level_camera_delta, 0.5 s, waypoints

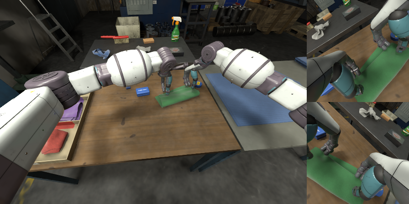R 250 533 592, 8 95 -31, -41 31 86, 31, tips 21 32 153, 30 84 154, 6 84 155. L 86 532 536, 9 95 -31, 8 -31 -95, 32, tips 21 -32 153, 30 -84 155, 6 -84 155. Base. Head -6 50. Camera 1405, 0 77 64, 100 0 0

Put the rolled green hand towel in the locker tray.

R507500500500500500501t500500500i500500500m500500500 L507501500500500500501t500500500i500500500m500500500 B501505500
